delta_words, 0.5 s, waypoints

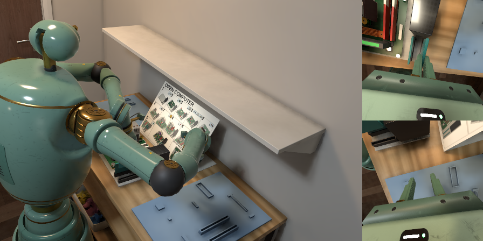R 88 823 942, -19 94 29, 84 0 55, 39. L -116 807 1013, 19 97 13, 53 1 -85, 6. Base. Camera 964, 6 53 85, 99 -11 0

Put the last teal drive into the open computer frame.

R right 0 L right 1 down 30 near 2 tipaway 0 close 6 B500500500
